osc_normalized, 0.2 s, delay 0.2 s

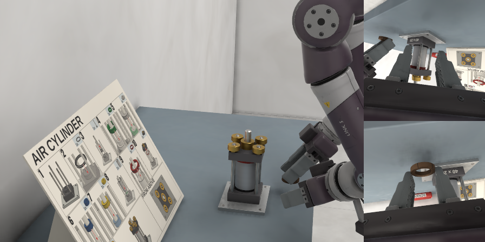R 402 -83 47, 61 19 -77, -28 96 2, 37. L 350 90 80, 66 -48 -58, 59 81 0, 42. Base. Camera 173 1162 633, 34 -87 -35, -93 -37 1

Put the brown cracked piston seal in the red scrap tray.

[0.242, -0.149, 0.047, -0.012, -0.002, -0.099, 1.00, 0.000, 0.000, 0.000, 0.000, 0.000, 0.000, 0.11, 0.000, 0.000, 0.000]
